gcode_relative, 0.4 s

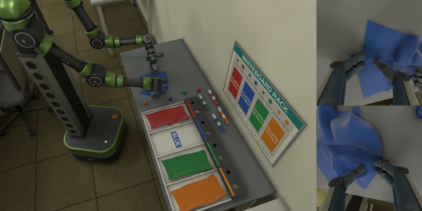R 569 16 15, -11 22 -97, 43 -87 -25, 18, tips 0 -18 146, 12 17 147, -12 18 147. L 549 209 15, 11 -22 -97, 43 -87 24, 17, tips 0 17 145, 12 -16 147, -12 -17 147. Base. Camera 847 -1030 1227, -14 60 -78, 99 16 -6

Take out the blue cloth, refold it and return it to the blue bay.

T1 G91 G1 X-15.8 Y14.8 Z32.3 A0.0 B0.0 C0.0 S19.8
T1 M100 (index) 0.0 -6.3 -1.2
T1 M100 (middle) 0.0 -6.3 -1.1
T2 G91 G1 X6.5 Y0.8 Z15.1 A0.0 B0.0 C0.0 S21.0
T2 M100 (index) 0.0 1.5 -1.0
T2 M100 (middle) 0.0 2.6 0.1
